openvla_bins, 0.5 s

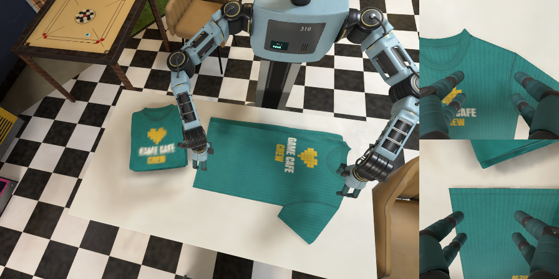R -27 83 997, 10 41 91, 21 -90 38, 69, tips 18 -43 131, 19 43 131, -19 43 131, -19 -43 131. L 525 171 897, 9 41 91, -21 90 -39, 69, tips 18 43 131, 19 -43 131, -19 -43 131, -19 43 131. Base. Camera 1064, -10 -41 -91

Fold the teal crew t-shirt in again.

132 144 164 128 128 128 159 128 128 128 128 128 128 128 128 128 128 128 128 132 144 164 128 128 128 159 128 128 128 128 128 128 128 128 128 128 128 128 128 128 128
